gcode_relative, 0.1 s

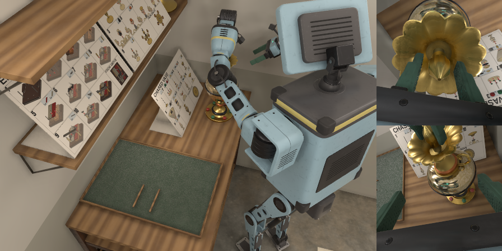R 459 -74 409, 50 61 -61, 67 -72 -17, 110. L 559 30 382, 0 1 -100, -5 100 1, 47. Base. Camera -439 818 1274, 58 -34 -74, -51 -86 -1

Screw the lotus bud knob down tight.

T2 G91 G1 X0.0 Y0.0 Z0.0 A0.0 B0.0 C6.8 S47.2
